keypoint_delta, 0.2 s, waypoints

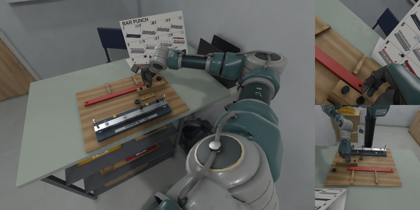R -51 477 560, 0 100 0, -47 0 88, 24, tips 15 27 124, 24 66 125, 7 66 125, -10 40 66, -21 39 60. Base. Camera 1348, 0 76 65, 100 0 0

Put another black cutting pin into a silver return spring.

R499504502t500500500i500501501m500500500r500501500l500500500 B500500500
